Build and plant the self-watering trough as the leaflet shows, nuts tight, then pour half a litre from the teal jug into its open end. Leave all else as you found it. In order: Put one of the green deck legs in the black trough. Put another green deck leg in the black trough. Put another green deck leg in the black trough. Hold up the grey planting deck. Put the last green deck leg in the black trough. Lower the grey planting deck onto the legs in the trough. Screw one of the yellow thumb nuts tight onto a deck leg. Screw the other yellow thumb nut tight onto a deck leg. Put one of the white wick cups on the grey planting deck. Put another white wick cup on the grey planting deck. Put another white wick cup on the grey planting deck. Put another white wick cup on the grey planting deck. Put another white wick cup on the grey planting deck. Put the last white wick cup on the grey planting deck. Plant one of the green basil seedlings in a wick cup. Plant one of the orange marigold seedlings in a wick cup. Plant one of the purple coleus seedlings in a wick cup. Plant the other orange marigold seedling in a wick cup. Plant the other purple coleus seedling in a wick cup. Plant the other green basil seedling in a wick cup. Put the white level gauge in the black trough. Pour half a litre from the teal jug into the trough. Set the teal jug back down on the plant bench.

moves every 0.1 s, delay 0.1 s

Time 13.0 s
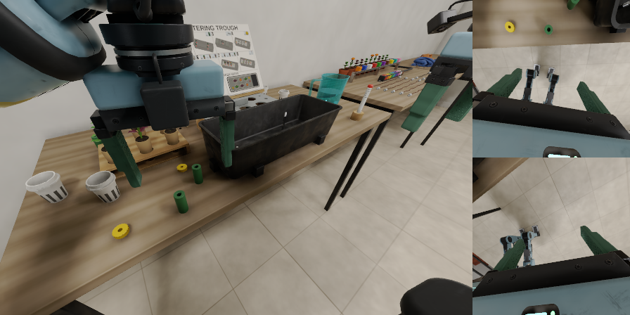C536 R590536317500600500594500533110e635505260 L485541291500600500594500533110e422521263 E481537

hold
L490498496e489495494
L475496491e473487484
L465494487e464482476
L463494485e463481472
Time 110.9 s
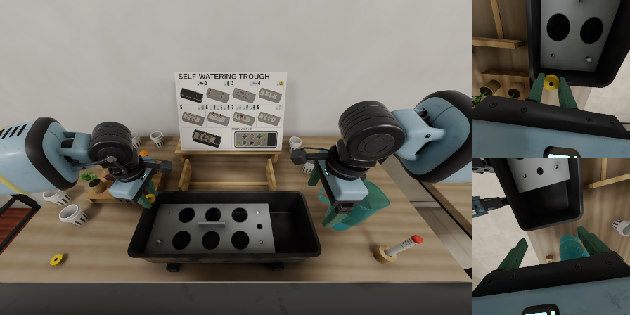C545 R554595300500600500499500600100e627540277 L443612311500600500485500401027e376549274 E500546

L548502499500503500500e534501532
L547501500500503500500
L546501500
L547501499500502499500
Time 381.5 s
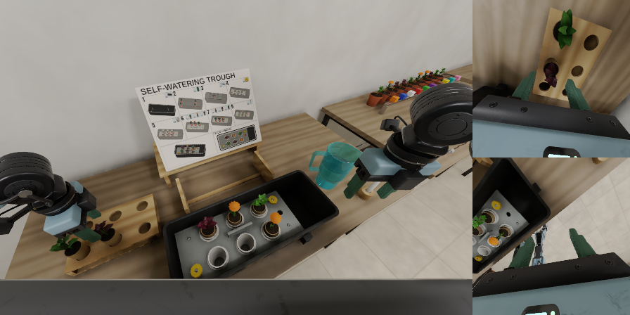C545 R579589302500600501600500500069e641539257 L409617293500600500452500588059e358549237 E500546

L500524501500500500506
L500523500
L500521500
L500516500
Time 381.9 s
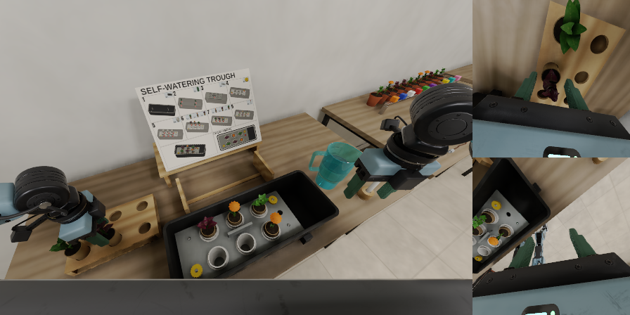C545 R579589302500600501600500500069e641539257 L409627293500600500452500588055e359551239 E500546

L500512500
L500506500
hold
L500500500
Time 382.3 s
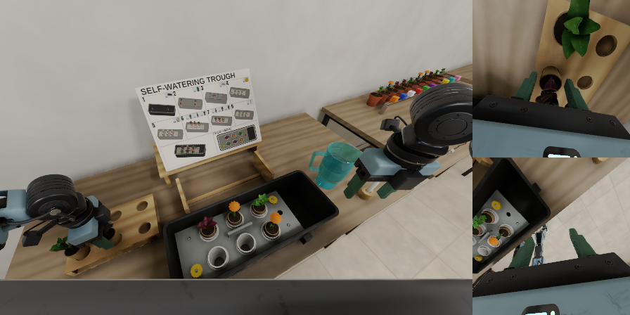C545 R579589302500600501600500500069e641539257 L409632293500600500452500587055e359553240 E500546

hold
L500500500500500500494
hold
L500500500500500500494
hold
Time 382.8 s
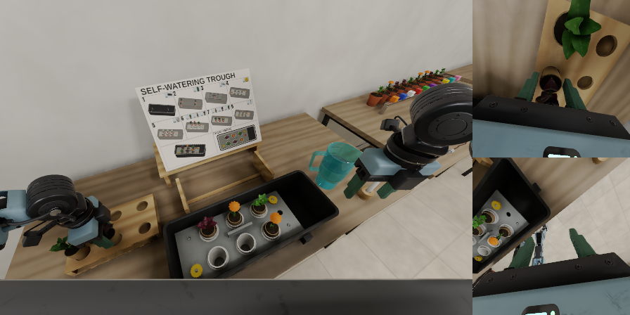C545 R579589302500600501600500500069e641539257 L409632293500600500452500588049e359553240 E500546

L500500500500500500494
hold
L500500500500500500494
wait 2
L500493500
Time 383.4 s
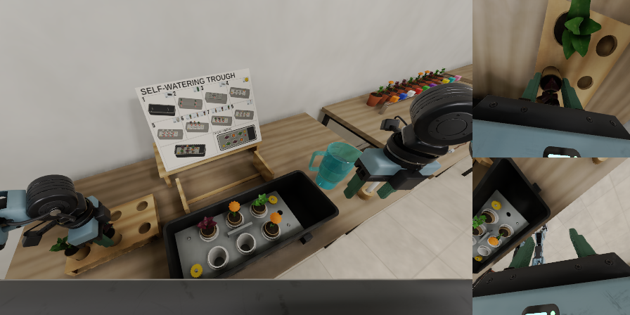C545 R579589302500600501600500500069e641539257 L409632293500600500452500588040e359553240 E500546

L500486501
L500480501
L500475501
L500467500
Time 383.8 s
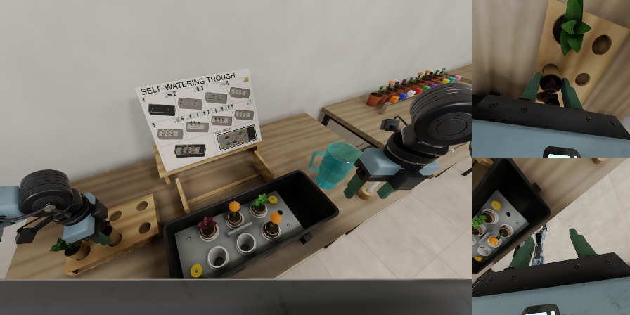C545 R579589302500600501600500500069e641539257 L409627293500600500452500588040e359552239 E500546

L500462499
L500456500
L501453501
L508452501
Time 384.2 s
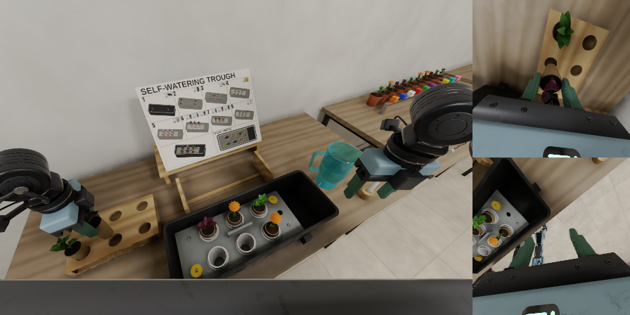C545 R579589302500600501600500500069e641539257 L409611293500600500452500587040e358548236 E500546

L517456500e503489514
L532470498
L544485498
L551496497e515494546
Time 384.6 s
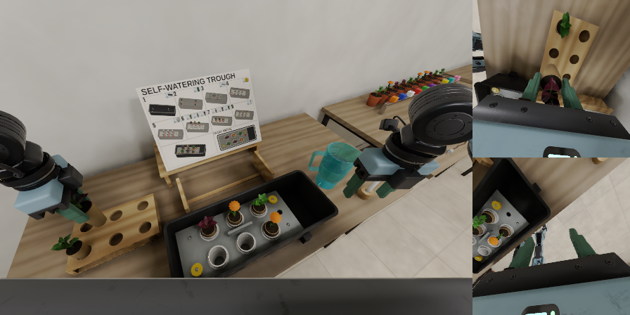C545 R579589303500600501600500500069e641539258 L417594294500600501452499587040e360545242 E500546

L551498498
L550498499
L550498499
L550499499e533492546
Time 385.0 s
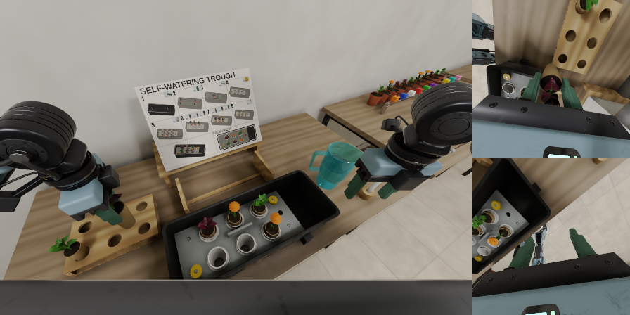C545 R579589302500600501600500500069e642539257 L438591292499600500452500587040e368542262 E500546

L551498499
L551498499
L551500498
L551500499e547494536
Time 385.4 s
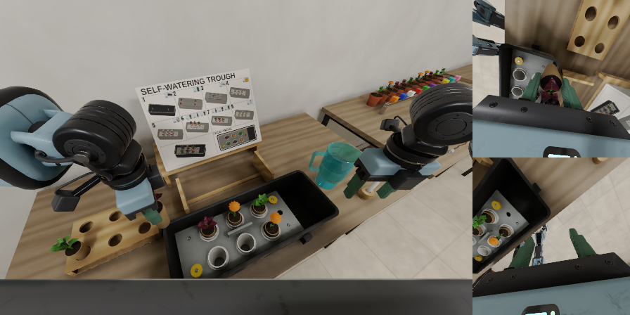C545 R579589302500600500600500500069e641539257 L460591292499600500452500587040e384539282 E500546

L551502499500501499500
L551504499500502499500
L551505498501503500500
L549506496501503500500
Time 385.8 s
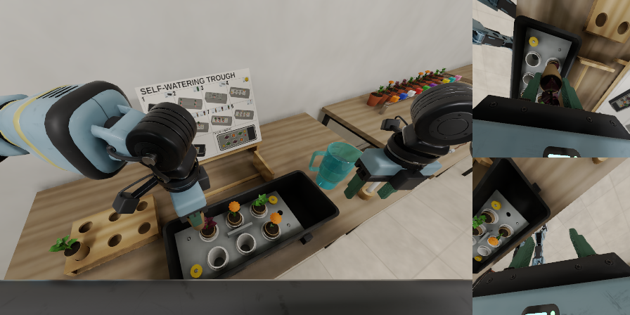C545 R579589302500600500600500500069e641539257 L479592291500600500452500588040e405538296 E500546

L546506495500503499500
L542508495500502499500e543501510
L536511496500502500500
L526517497
